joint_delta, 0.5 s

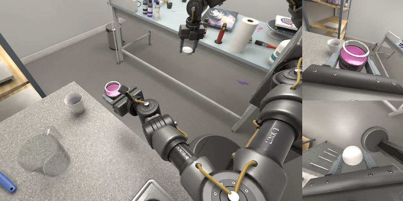R joints 127 -16 -122 80 -53 42 -124, 501 78 198, 0 0 -100, -73 -68 0, 56. L joints 66 92 -87 118 7 -23 -91, 561 523 186, 96 -4 -26, -3 -100 4, 67. Torso joints 769. Camera 178 752 652, 40 -50 -77, -75 -66 3

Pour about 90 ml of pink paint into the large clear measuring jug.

R500500500500500500500494 L503522538353464595731492
